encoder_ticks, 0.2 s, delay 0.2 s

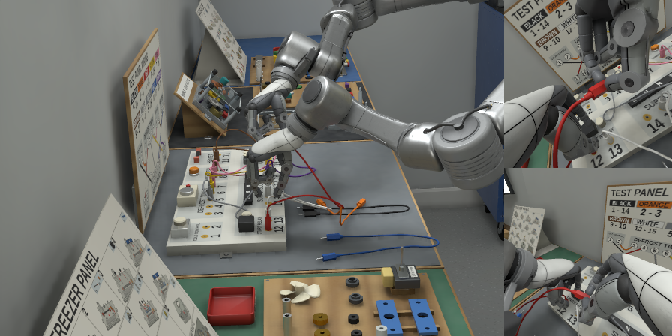R joints 73 35 -81 97 49 -35 87, 673 108 173, -18 53 -83, 95 33 0, 0, tips 18 41 123, 19 62 124, 7 48 68, -11 47 61. L joints 44 46 -57 107 25 -71 69, 690 176 95, 6 -5 -100, -100 1 -6, 11, tips 15 -31 134, 17 -70 135, 6 -47 80, -11 -43 71. Torso joints 802. Base. Camera 664 1783 734, 3 -94 -34, -100 -2 -5
2874,2445,1123,3156,2601,1646,3042,0,18,41,123,19,62,124,7,48,68,-11,47,61,2552,2568,1400,3268,2334,1241,2838,11,15,-31,134,17,-70,135,6,-47,80,-11,-43,71,802,0,0,2048

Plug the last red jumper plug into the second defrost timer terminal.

2852,2428,1139,3166,2575,1645,3064,1,22,63,111,23,44,114,7,48,68,-11,47,60,2408,2696,1519,3405,2322,1434,2862,11,16,-31,134,17,-70,135,6,-47,80,-11,-43,71,801,0,0,2048
